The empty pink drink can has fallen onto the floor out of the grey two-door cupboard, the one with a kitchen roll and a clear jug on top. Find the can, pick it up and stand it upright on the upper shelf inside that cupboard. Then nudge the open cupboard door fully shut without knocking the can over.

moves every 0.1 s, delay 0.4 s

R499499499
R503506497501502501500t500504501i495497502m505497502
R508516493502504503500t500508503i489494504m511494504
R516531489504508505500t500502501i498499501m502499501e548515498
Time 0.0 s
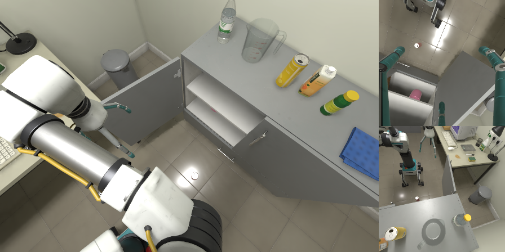C569 R436633295500600500434500575175t500404700i583548700m417548700e499578231

R523544484505511507500t500504501i495497501m505497501e563524497
R527555481506513509500t500495498i506503497m494503497e573528491
R530561479507514510500t500501500i498499500m502499500e574528484
R530563477508515510500t500498498i503502498m497502498e571524476
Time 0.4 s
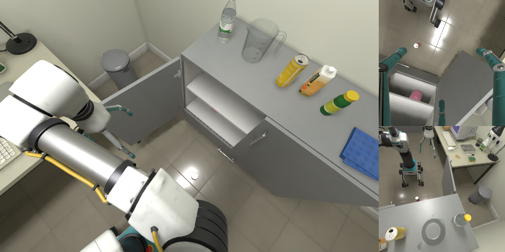C569 R438637294498600502437497578164t500410702i576544702m424544702e506579230

R531565476508515510500t500501500i499500500m501500500e565524474
R531565476507515510500t500504501i494496502m506496502
R530566476507515511500t500503500i499499499m501499499
R530566477507515511500t500502499i499500499m501500499
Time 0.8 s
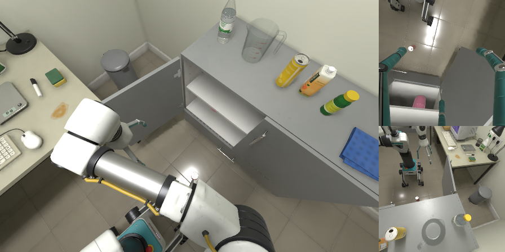C569 R446655289489599510450485585167t500409701i577545701m423545701e527587226

R530566477507515511500t500501499i501501498m499501498
R530566476507515510500t500503499i499500499m501500499e549540469
R529566476507515510500t500504501i495497501m505497501e547547469
R524556479506513509500t500501500i499499500m501499500e540548472
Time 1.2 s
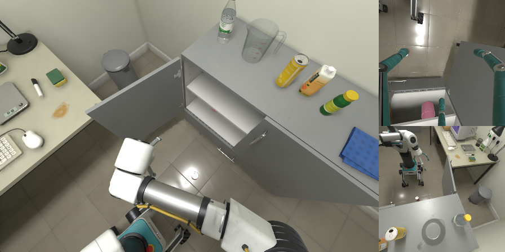C569 R456676284481596521467473591162t500411700i575543701m425543701e546595218

R517541484505510507500t500502500i498499500m502499500e530541478
R510527489504507505500t500506500i494496501m506496501e520533484
R507521492503505503500t500499500i501500500m499500500e516528487
R507519494502504502500t500504501i494497501m506497501
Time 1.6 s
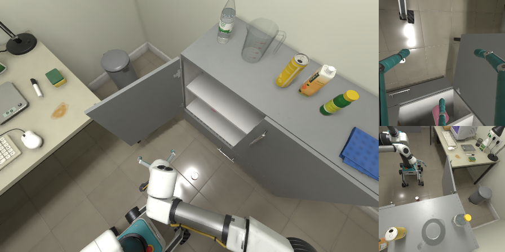C568 R465696277475591532486464592156t500415700i572542700m428542700e559608208

R507517495502504502500t500498500i503502499m497502499e512521489
R504516497503504503500t500499499e496480495
R506518496503505503500t500499499i503502499m497502499e479436499
R512525491503506504500t500502500i496497500m504498500e474430500
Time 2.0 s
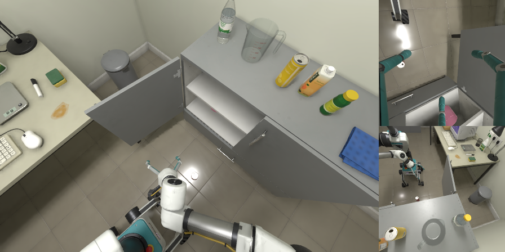C568 R468704274473589537494460591151t500416700i570540701m430540701e565617204

R518535485503508505500t500501500i500500499m500500499e493472494
R523545481503510507500t500504501i496498501m504498501e520532483
R525554480505512509500t500499500i501500500m499500500e542581468
R526559479507514509500t500504500i494496501m506496501e548609451
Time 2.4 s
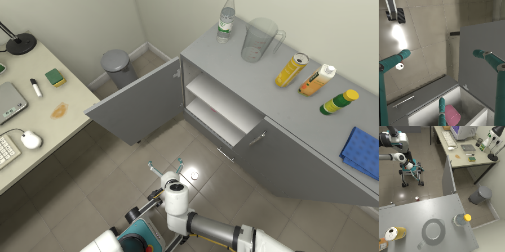C568 R470710274472587542500456590151t500417700i570541700m430541700e561606204

R527564478508515510500t500501499i500500499m500500499e541618436
R528566477508515510500t500502500i497499500m503499500
R529567477508516510500i502501499m498501499
R529567477507516510500i500500499m500500499e503598409
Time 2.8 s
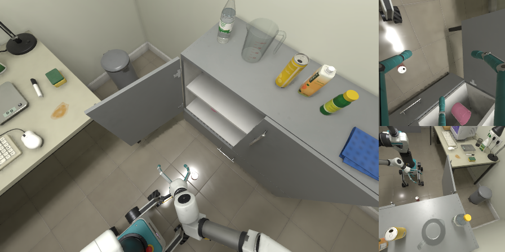C568 R478725268471582549515453587146t500419700i568539700m432539700e570621197

R529568477507516510500t500505501i494497501m506496501e491588408
R529567477508515509500t500502499i498499500m502499500e480578409
R528568476508515509500t500502499i499499500m501499500e470572410
R527567477508515509500t500502499i500500499m500500499e461566415
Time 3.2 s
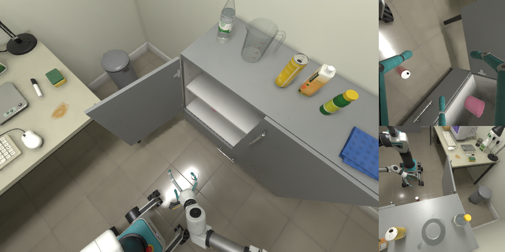C568 R487745263471574561535449579143t500421700i567538700m433539700e577656173

R525563479507514509500t500502500i498499500m502499500e458558427
R521558483506513508500t500507501i491495501m509495501e454553438
R517549486505510506500t500501500i499499500m501499500e456545450
R512538490504508504500t500506500i494496500m506496500e462535464
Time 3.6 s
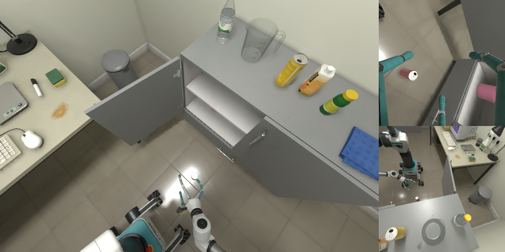C568 R496766258474566571552448567136t500425699i564537700m436537700e569680147

R508527494503505503500t500499499i504502499m496502499
R505521497502504502500
R503517499502503502500
R503516499501503502500t500499500
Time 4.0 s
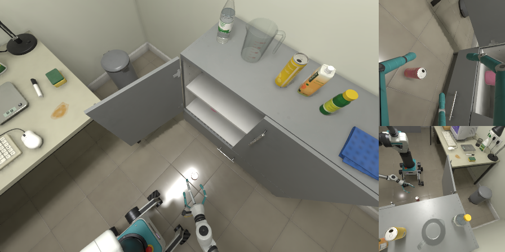C568 R502782254479559578564448557126t500429700i559534700m441534700e556694130

R501514502502503502500
R502516501502504502500
R504524499502505503500
R507533496502506503500
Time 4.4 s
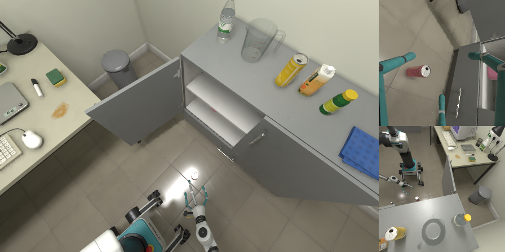C568 R504788253480557580567449553130t500428699i562536699m438535699e548701124

R510540496502508504500
R510548497503509504500
R509556501504511505500
R507561503505511506500
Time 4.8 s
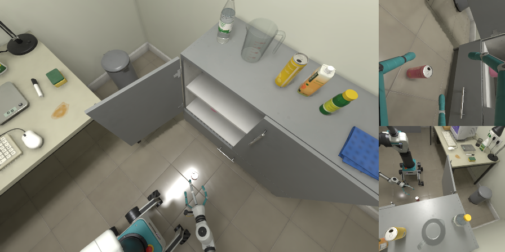C568 R505795254481555581571450550130t500428699i562536699m438536699e524715115

R506563504505511506500
R504556503504510505500
R503546504503508504500
R501530503501506502500
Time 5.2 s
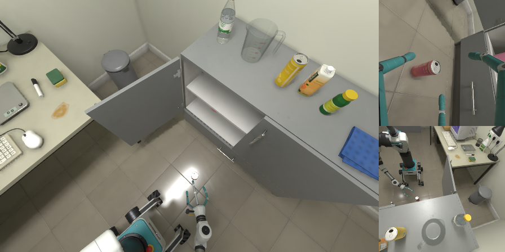C568 R508809254485551585577452543130t500428699i562536699m438536699e502724117

hold
hold
R500501500
hold
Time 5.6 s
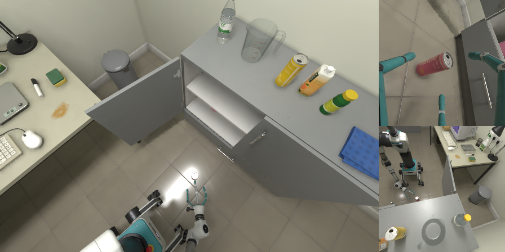C568 R510827255491546589584456532130t500428699i562536699m438536699e483732135

hold
hold
hold
R500498500
hold
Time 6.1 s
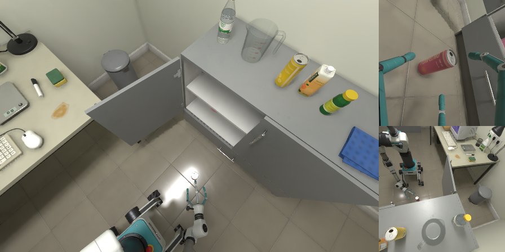C568 R511829255492546588584456531130t500428699i562536699m438536699e482733137

hold
R499498500
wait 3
R500502511503500500500t500501500i499500500m501500500
R499506523506500500500t500502500i498499500m502499500
R498508535508500501500t500507501i492496501m508496501
R497508539508500501500t500504500i497498500m503498500
R497507537506500500500t500504500i496498500m504498500
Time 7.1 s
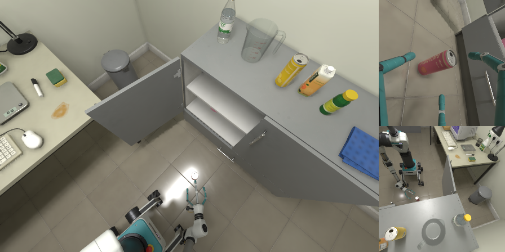C568 R510829255492546588584456531130t500428699i562536699m438536699e482733137

R496505534504500500500t500508500i491495500m509495500
R497503530t500501500i499500500m501500500
R497502526t500506500i494496500m506496500
R498500518t500499500i503501500m497502500
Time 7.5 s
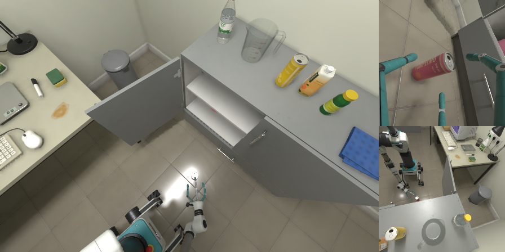C568 R510831265492539592585454527119t500434699i557533700m443533700e482735152

hold
Ri503502500m497502500
Rt500503500i497499500m503498500
Rt500509500i491495500m508495500
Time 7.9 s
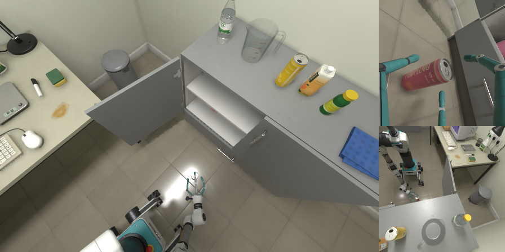C568 R509832274492536593585454526107t500439699i552530700m448530700e483735162

R500499500t500512500i490494500m510494500
Rt500512500i490494500m510494500
Rt500512500i490494500m510494500
Rt500512500i490494500m510494500
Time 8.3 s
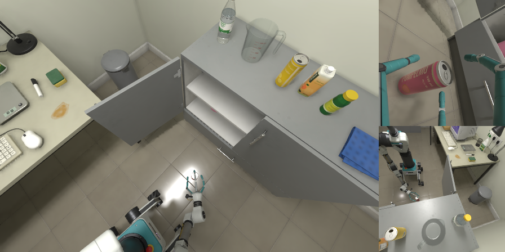C568 R509832276492536593585454526108t500440700i552530700m448530700e483735163

Rt500512500i490494500m510494500
Rt500511500i490494500m510494500
Rt500503499i496498499m504497499
Rt500505498i493496498m509493498
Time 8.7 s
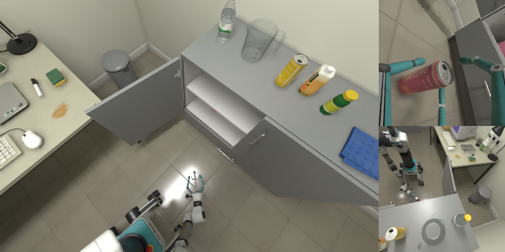C568 R509833276492536593585454526077t500456700i539522700m461523700e483735163

Rt500509497i490494497m514489496
Rt500510498i491495498m512490497
Rt500513498i492496498m513488497
Rm511486497
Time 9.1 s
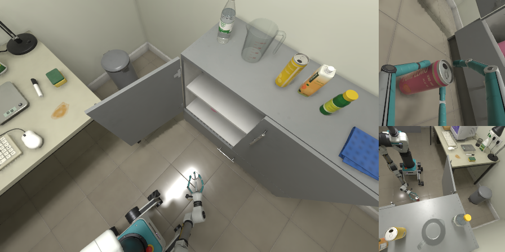C568 R509833276492536593585454526060t500463699i529517699m467521700e483735163

hold
hold
R500486500i499499500m511484497
R500473500
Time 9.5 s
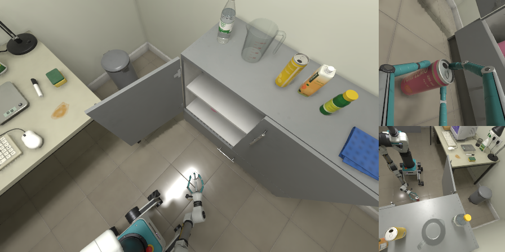C568 R509833276492536593585454526049t500465699i518511696m470522699e483735163

R500457499e491499457
R500447499
R500440501
R501437502501501500500
